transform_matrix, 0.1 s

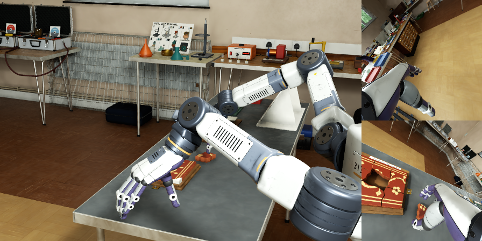R 282 -760 69, 1 0 -100, 53 -85 0, 65, tips 15 7 124, 24 87 125, 7 87 125, -10 40 66, -21 39 59. L 619 -88 218, 0 0 -100, -100 0 0, 96, tips 15 12 123, 21 -106 124, 4 -106 125, -13 -107 122, -28 -104 102. Base. Camera 796 766 688, -26 -92 -30, -96 27 2
right matrix: 0.845 0.534 0.009 0.282 0.534 -0.845 0.003 -0.760 0.009 0.002 -1.000 0.069; gripper: 0.065; thumb: 0.015 0.007 0.124; index: 0.024 0.087 0.125; middle: 0.007 0.087 0.125; ring: -0.010 0.040 0.066; little: -0.021 0.039 0.059
left matrix: 0.000 -1.000 0.000 0.619 -1.000 0.000 -0.001 -0.088 0.001 0.000 -1.000 0.218; gripper: 0.096; thumb: 0.015 0.012 0.123; index: 0.021 -0.106 0.124; middle: 0.004 -0.106 0.125; ring: -0.013 -0.107 0.122; little: -0.028 -0.104 0.102
base: 0.000 0.000 0.000

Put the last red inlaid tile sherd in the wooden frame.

right matrix: 0.889 0.459 -0.008 0.254 0.459 -0.889 -0.003 -0.786 -0.008 -0.001 -1.000 0.063; gripper: 0.066; thumb: 0.015 0.006 0.124; index: 0.024 0.086 0.125; ring: -0.010 0.041 0.066
left matrix: 0.000 -1.000 0.001 0.619 -1.000 0.000 0.000 -0.088 0.000 -0.001 -1.000 0.218
